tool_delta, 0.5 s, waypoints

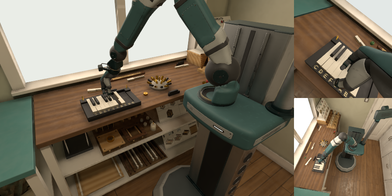R -206 463 754, 1 94 -35, -60 28 75, 17, tips 15 24 124, 15 69 126, 7 43 74. Base. Camera 574, 0 54 84, 100 0 0

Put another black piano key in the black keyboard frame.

R412486490515524569501t500500500i500500500m500500500 B500500500
